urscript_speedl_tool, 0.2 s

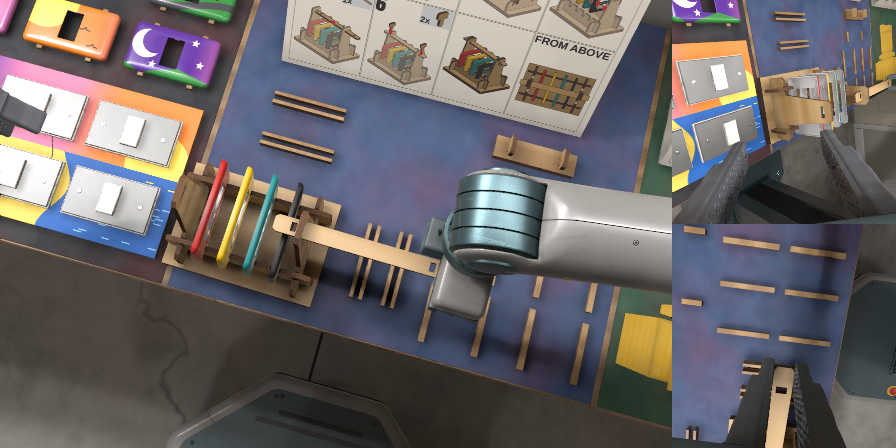R 141 854 129, 1 100 0, -29 0 -96, 19. L -326 791 280, 69 69 -21, 67 -72 -20, 70. Base. Camera 1001, 2 98 21, 100 -2 0

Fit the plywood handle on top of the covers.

speedl(in_tool([-0.141, 0.003, 0.002, 0.00, 0.00, 0.00]), a=5) # right
rq_move(254) # right
speedl(in_tool([0.000, 0.000, 0.000, 0.00, 0.00, 0.00]), a=5) # left
rq_move(115) # left
set_base([0.000, 0.000, 0.00])
